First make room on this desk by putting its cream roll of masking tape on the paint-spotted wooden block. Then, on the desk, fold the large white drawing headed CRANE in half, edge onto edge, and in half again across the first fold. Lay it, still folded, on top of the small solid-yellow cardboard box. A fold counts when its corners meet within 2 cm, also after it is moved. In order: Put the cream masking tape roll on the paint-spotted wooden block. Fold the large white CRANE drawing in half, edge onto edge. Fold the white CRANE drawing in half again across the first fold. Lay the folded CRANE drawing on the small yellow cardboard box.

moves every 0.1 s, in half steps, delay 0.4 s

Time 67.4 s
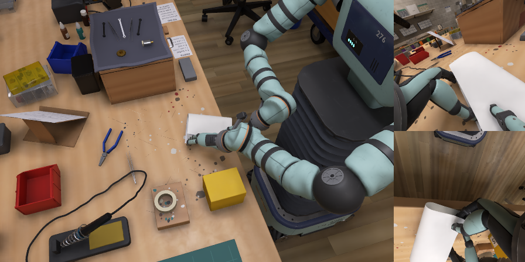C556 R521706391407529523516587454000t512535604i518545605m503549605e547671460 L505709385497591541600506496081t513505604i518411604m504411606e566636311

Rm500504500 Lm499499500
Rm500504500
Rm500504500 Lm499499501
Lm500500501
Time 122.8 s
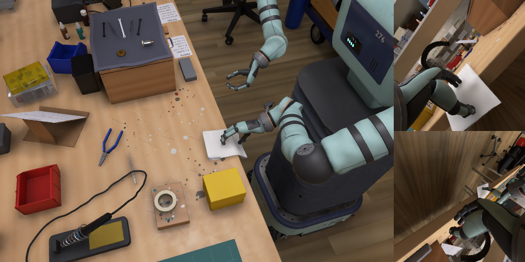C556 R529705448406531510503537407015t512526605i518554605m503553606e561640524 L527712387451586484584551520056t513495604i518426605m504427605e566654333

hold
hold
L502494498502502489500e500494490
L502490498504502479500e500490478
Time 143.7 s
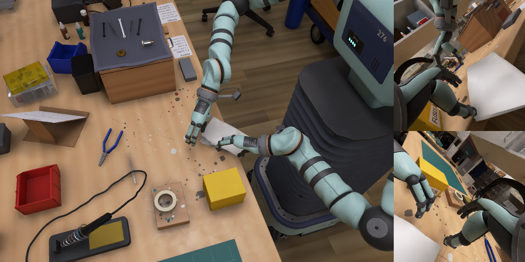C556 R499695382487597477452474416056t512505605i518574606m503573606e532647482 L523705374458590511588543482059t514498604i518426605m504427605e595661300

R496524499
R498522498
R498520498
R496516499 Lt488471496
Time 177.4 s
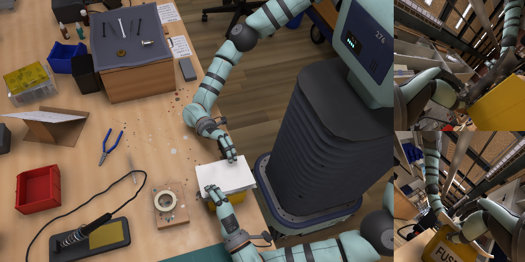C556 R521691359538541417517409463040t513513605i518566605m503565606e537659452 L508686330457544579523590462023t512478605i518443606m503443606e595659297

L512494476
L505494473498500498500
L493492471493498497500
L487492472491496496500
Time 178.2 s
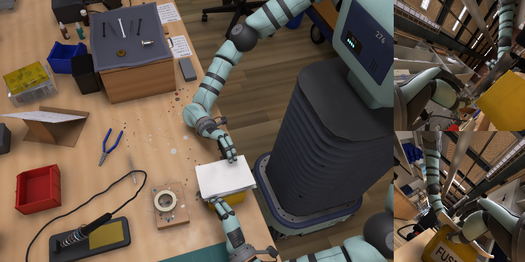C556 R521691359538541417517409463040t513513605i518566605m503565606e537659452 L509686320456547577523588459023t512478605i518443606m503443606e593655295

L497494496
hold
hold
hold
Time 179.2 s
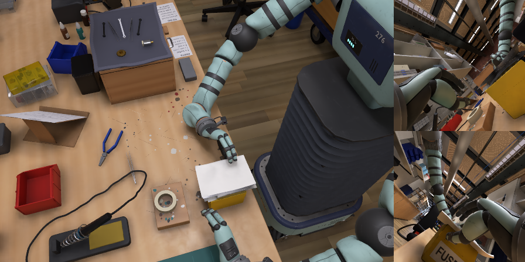C556 R521691359538541417517409463040t513513605i518566605m503565606e537659453 L506685314457553573527585454023t512478605i518443606m503443606e589652296

R493456497513506504500t500502500i500496500m500498500 L513498536507512503500
R494454489515508505500t500505499i500495499m500495499 L507498529502508502500
R496458480518510507500t501508498i500495499m500495499 L502496522
R499466472518510507500t500499500i500501500m500499500 L497496519
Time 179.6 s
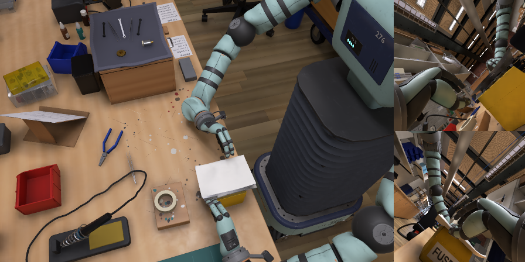C556 R520688364536543417517410461019t513524605i518556605m503555606e535656461 L509686322463548580520588457023t512478605i518443606m503443606e588654299

R500476465517510505500t500503499i500498500m500499500 L497496517
R501486461517508505500t499496501i500501501m500501500 L495496517
R503492459517508505500t500501500m500499500 L495496519
R504494457518510507500t500505499i500497499m500498499 L497496519
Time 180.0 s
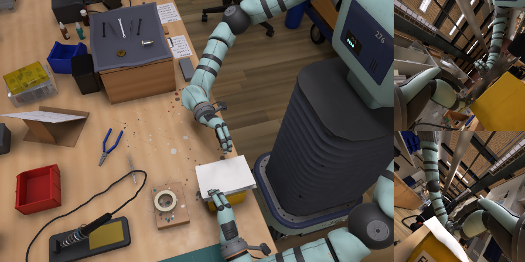C556 R518680360528555421518416448008t513530603i518551604m503551605e530649465 L509686328467546582517589458023t512478605i518443606m503443606e587655300

R504494457516510507500t500498501i500500501m500501500 L497496517
R505496459517510505500i500501500 L497494517
R505496460517510505500i500502501 L497494517
R504502465513506506500 L497494519
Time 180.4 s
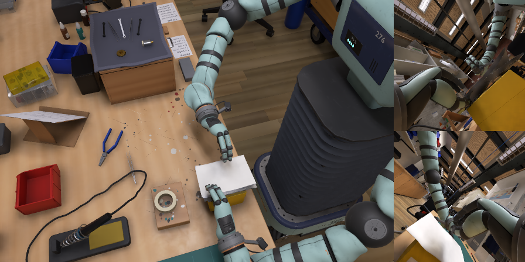C556 R518678351521566427517424437010t513529604i518552605m503551605e527643460 L508686332467546582517589458023t512478605i518443606m503443606e587656301

R503508469509504504500 L497494517
R503514481 L500494512
R503518493
R502520500
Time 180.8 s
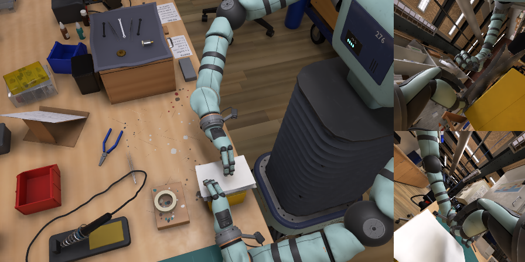C556 R518678342514575435515434427012t513527604i518552605m503552605e526638452 L506686335467546582517589458023t512478605i518443606m503443606e586656302

R502516502
R503512504
R503508504
hold
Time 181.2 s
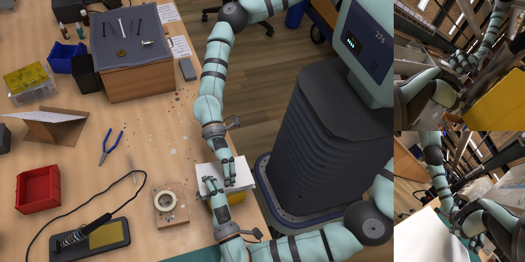C556 R518683338512577437515436425012t513527605i518552606m503552605e527640448 L506686336467546582517589458023t512478605i518443606m503443606e587656302

hold
hold
hold
Lt504494500i500503500m500504500
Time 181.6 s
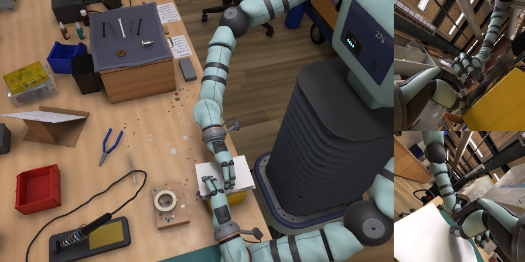C556 R518686338512577437515436425012t513527605i518552606m503552605e528642447 L506686336467546582517589458023t512478605i518443606m503443606e587656302

Lt504495500m500507497
Lt504495500i500503500m500507497
Lt502495500i500503500m500507497
Li500503500m500507497
Li500503500m500506497
Li500504499m501506496
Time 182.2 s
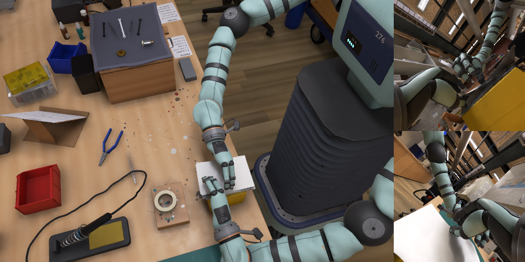C556 R518686338512577437515436425012t513527605i518552606m503552605e528642447 L506686336467546582517589458015t516474605i518446606m503448604e587656302

Li500504499m501506496
Lm500506496
Lm500506496
Lm500506496
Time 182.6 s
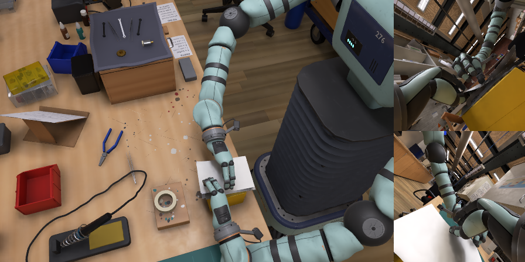C556 R518686338512577437515436425012t513527605i518552606m503552605e528642447 L506686336467546582517589458006t517471605i518449606m503455601e587656302

Lm501505495
Lm500504496
Lm500503497
Lm500502498
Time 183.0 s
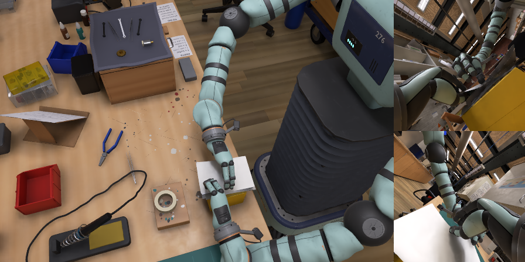C556 R518686338512577437515436425012t513527605i518552606m503552605e528642447 L506686336467546582517589458001t517470605i518452605m504462596e587656302

hold
hold
hold
hold
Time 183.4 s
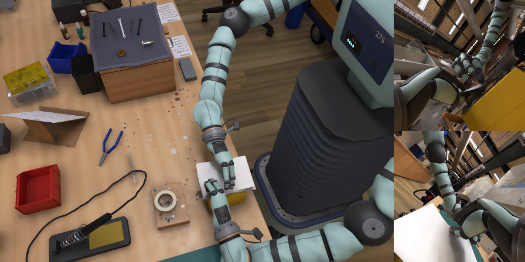C556 R518686338512577437515436425012t513527605i518552606m503552605e528642447 L506686336467546582517589458000t517470605i518452605m504467591e587656302

hold
L502496502503500495500
L502496502504500491500
L501494504507500484500
L501494504508500478500
L501494504510500474500
L503492504511500472500
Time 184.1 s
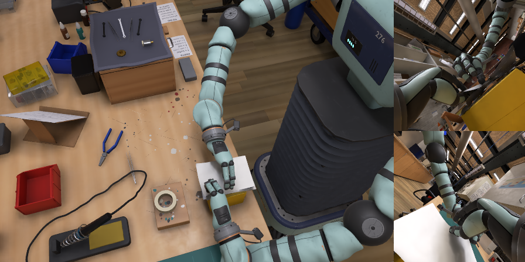C556 R518686338512577437515436425012t513527605i518552606m503552605e528642447 L506686336468545583520589460000t517470605i518452605m504467591e586657302

L502492502513500471500
L502494502511500472500
L501496504511500472500
L500496502510500474500
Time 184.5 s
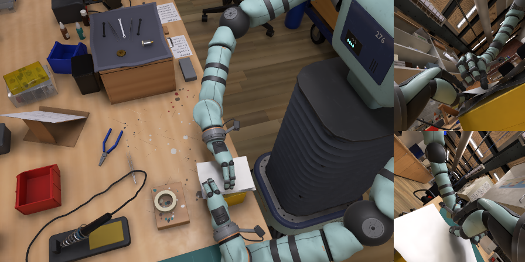C556 R518686338512577437515436425012t513527605i518552606m503552605e528642447 L506685337477544587537586466000t517471605i518452605m504467591e587656301

L502496502508500478500
L502496502505498485500
L502496502503498491500
hold
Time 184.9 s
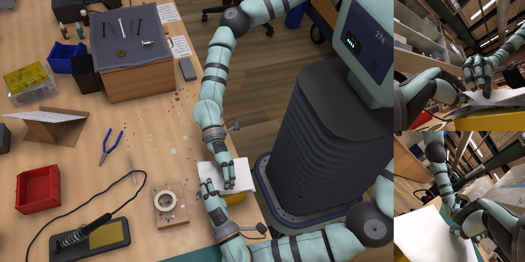C556 R518686338512577437515436425012t513527605i518552606m503552605e528642447 L506685337486540590555579473000t517471605i518452605m504467591e587656301

L503496504
hold
Lt496502500i500497501m499490510
L502496500t495508499i500491500m499470516
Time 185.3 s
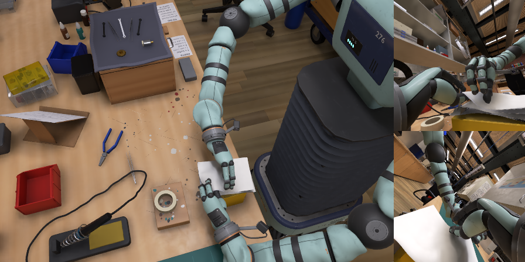C556 R518686338512577437515436425012t513527605i518552606m503552605e528642447 L506685337488539591561575476000t517471605i518452605m504467591e588656300

L505496495t494509499m499466515
L504496491t498506500i500494500m500481507
L504496489t500502500m500498500
L504496489m500506498
L504496489
L504494489
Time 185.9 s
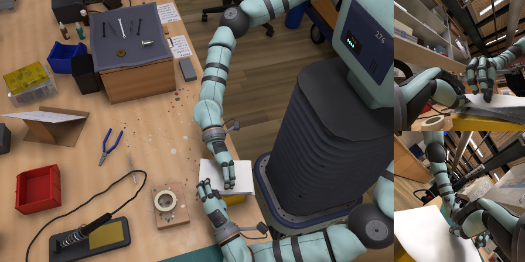C556 R518686338512577437515436425012t513527605i518552606m503552605e528642447 L506685335488539592561575476023t512477604i518445605m503439607e588656300

L506494489
L506496487
L506496487
L508494486496500509500
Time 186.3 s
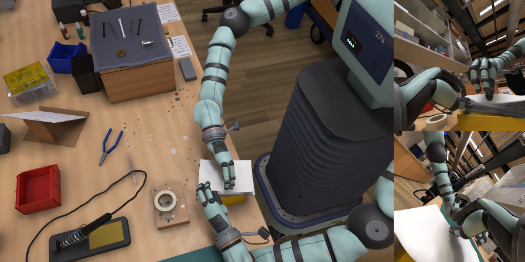C556 R518686338512577437515436425012t513527605i518552606m503552605e528642447 L507685332488539591561575476023t512478604i518444605m503443605e588655300

L510494486487500519500
L505494485484498523500
L501494486482498524500
L498494486482498526500
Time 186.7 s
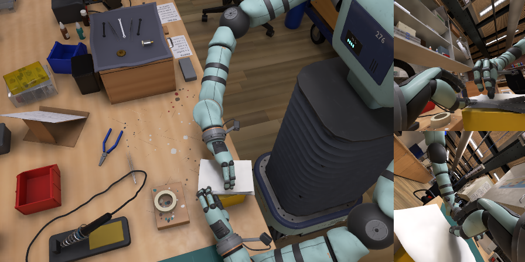C556 R518686338512577437515436425012t513527605i518552606m503552605e528642447 L507685329488539591560576476022t512478604i518444605m503443605e587655300

L494492489482498526500
L490492490482496526500
L490492490482496526500
L492494491482498524500
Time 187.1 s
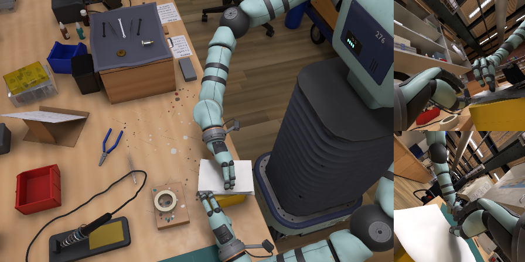C556 R518686338512577437515436425012t513527605i518552606m503552605e528642447 L507685325479547586547582466022t512478604i518444605m503443605e587653299

L494494491484498521500
L497494494490498514500
L500494500495500507500
hold
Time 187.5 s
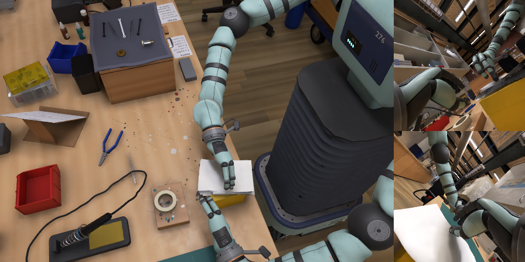C556 R518686338512577437515436425012t513527605i518552606m503552605e528642447 L504685321468553579531584456022t512478604i518444605m503443605e585651299

hold
hold
hold
hold
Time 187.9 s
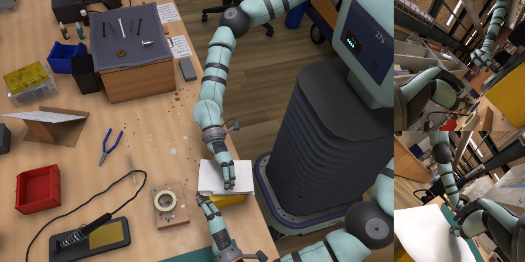C556 R518686338512577437515436425012t513527605i518552606m503552605e528642447 L503685320462554575524584451022t512478604i518444605m503443605e584650299

L505496505
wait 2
R500498502 L523494502502506500500
R500500502 L540494499502512500500
R502502502 L548494495502516500500
L552494497502518500500
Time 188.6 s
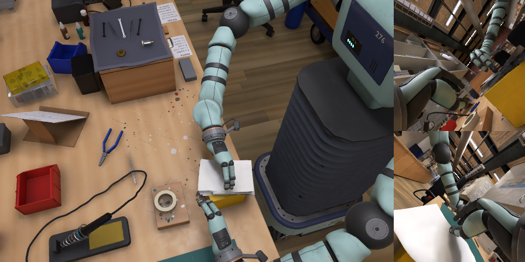C556 R518686338512577437515436425012t513527605i518552606m503552605e528642447 L503685320462555575524584451022t512478604i518444605m503443605e584651299

R502500502 L553494499502518502500
R502498500 L553496501502518502500
R501496496 L553498501502518500500
R501496494 L553496503502518500500
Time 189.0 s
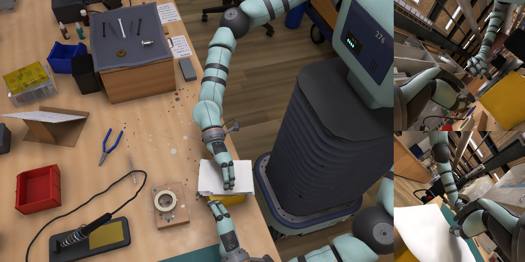C556 R518687338512577437515436425012t513527605i518552606m503552605e528642447 L511685319470553579520585450022t512478604i518444605m503443605e589650295

R503496493 L552498505502518500500
R503496493 L552500505502518502500
R501496494 L552498505502518502500
R501496494 L550498509502518500500
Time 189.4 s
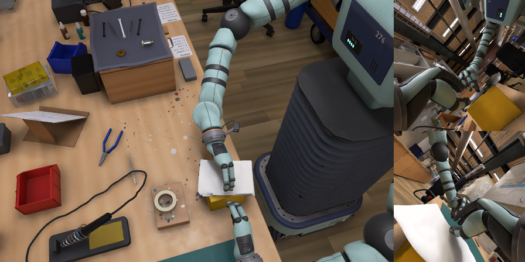C556 R518687337512577437515436425012t513527605i518552606m503552605e529642445 L523685318480552583513585450022t512478604i518444605m503443605e593650292

R501496494 L550500515500516500500
R501496496 L543498525500512500500
R502496498 L527498538
R502494500 L513496548502502500500
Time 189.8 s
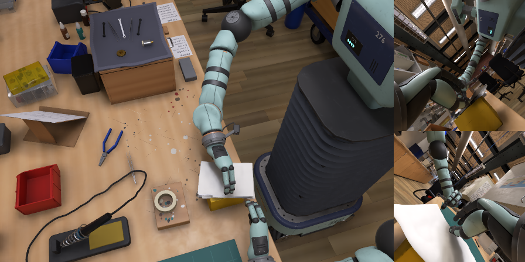C556 R518687335512577437515436425012t513527605i518552606m503552605e529642443 L534685319491551586506586450022t512478604i518444605m503443605e598649289

R502492502 L505496548
R503490504 L499496541
R501490504 L500498524
R500490502
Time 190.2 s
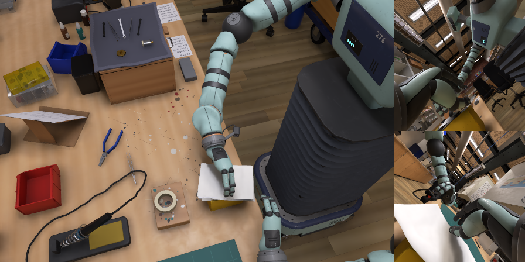C556 R518687333512577437515436425012t513527605i518552606m503552605e530642442 L542686325497550586502586450022t512478604i518444605m503443605e604650286

R502492502
hold
hold
hold
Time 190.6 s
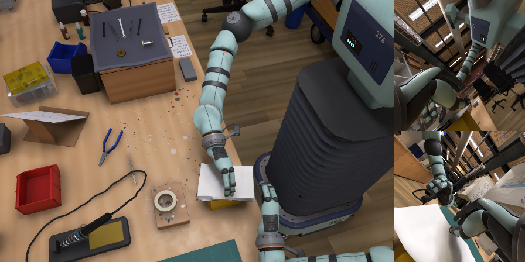C556 R518685333512577437515436425012t513527605i518552606m503552605e529641442 L542686331497550587502587450022t512478604i518444605m503443605e604651287

hold
L500496502
L498496502
hold
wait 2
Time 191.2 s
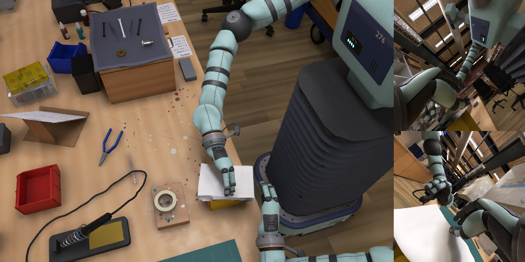C556 R518685333512577437515436425012t513527605i518552606m503552605e529641442 L542686331497550587502587450022t512478604i518444605m503443605e604651287

L496498509
L490498514498502502500
L486498515
L484496511
L481496507
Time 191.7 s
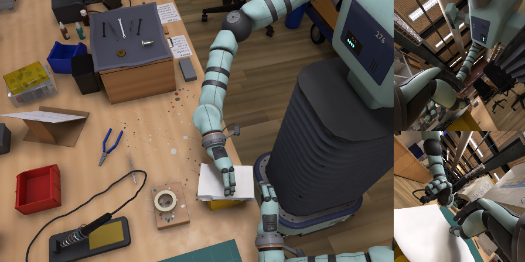C556 R518685333512577437515436425012t513527605i518552606m503552605e529641442 L541686331497550587502587450022t512478604i518444605m503443605e603651287

L483496505
R503498504 L483496505
L483494505
R500500502 L482494503
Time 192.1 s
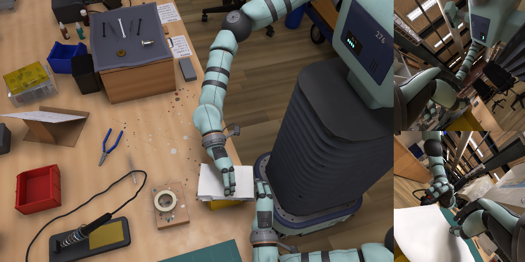C556 R518685333512577437515436425012t513527605i518552606m503552605e529641442 L537686334497550586501586450022t512478604i518444605m503443605e599652289

R500500502 L484494503
L491494504
hold
hold
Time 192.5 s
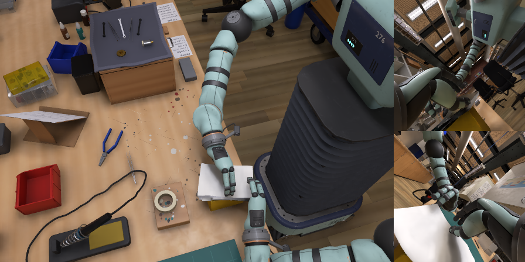C556 R518685333512577437515436425012t513527605i518552606m503552605e529641442 L533686334497550586501587450022t512478604i518444605m503443605e595652292

hold
L500496502500510500500
L496496503500522500500
L492496503500528498500
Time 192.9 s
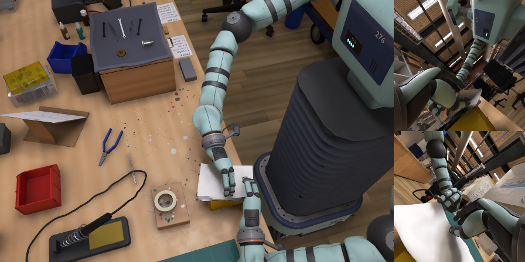C556 R518686333512577437515436425012t513527605i518552606m503552605e529641442 L531686334497550586501586450022t512478604i518444605m503443605e594652293

L494494503500526498500
L496492503
L501492504498504500500
hold
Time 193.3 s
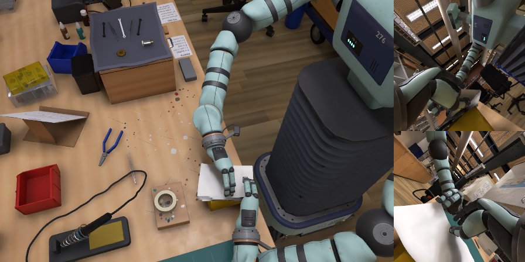C556 R518686333512577437515436425012t513527605i518552606m503552605e529641442 L530686334509550586495587450022t512478604i518444605m503443605e585650298

hold
hold
hold
L505494505
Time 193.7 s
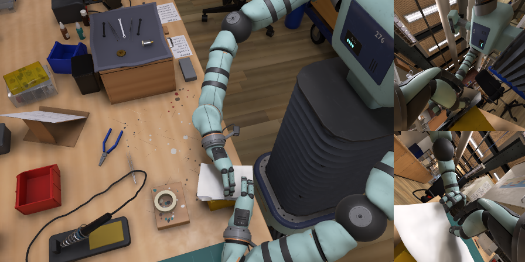C556 R518686333512577437515436425012t513527605i518552606m503552605e529641442 L530685334515550585492587450022t512478604i518444605m503443605e580649302

hold
L505494505
hold
hold
Li500503500
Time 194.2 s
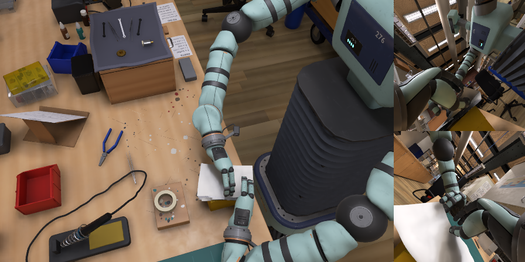C556 R518686333512577437515436425012t513527605i518552606m503552605e529641442 L530685334515550585492586450022t512478604i518444605m503443605e580649302

Li500507498
Li500507498
Li500507498
Li500507497
Li500507497
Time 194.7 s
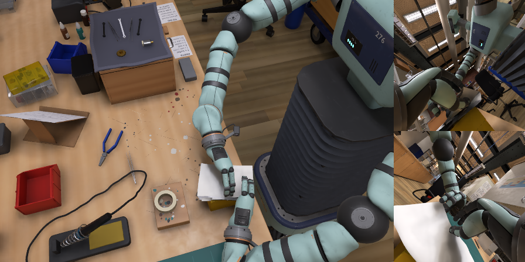C556 R518686333512577437515436425012t513527605i518552606m503552605e529641442 L530685334515550585492586450022t512478604i518445605m503443605e580649301

Li499507497
Li499506497
Li499506497
Li500506496
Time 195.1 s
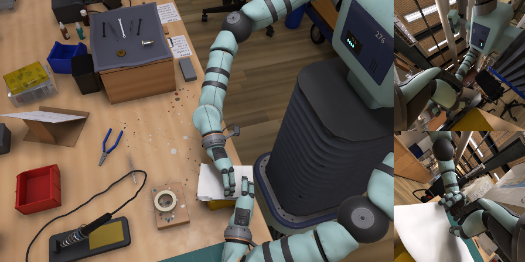C556 R518686333512577437515436425012t513527605i518552606m503552605e529641442 L530685334515550585492586450017t512478604i518454602m503443605e580649301

Li500506496
Li500505496
Li499504497
Li499503497
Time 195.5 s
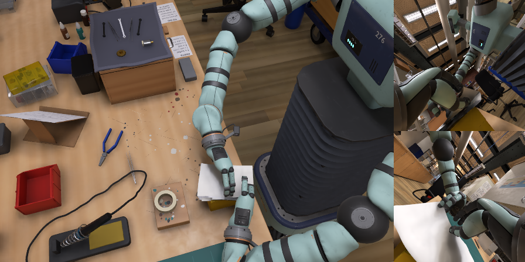C556 R518686333512577437515436425012t513527605i518552606m503552605e529641442 L530685334515550585492586450013t512478604i517462599m503443605e580649301

hold
hold
hold
hold
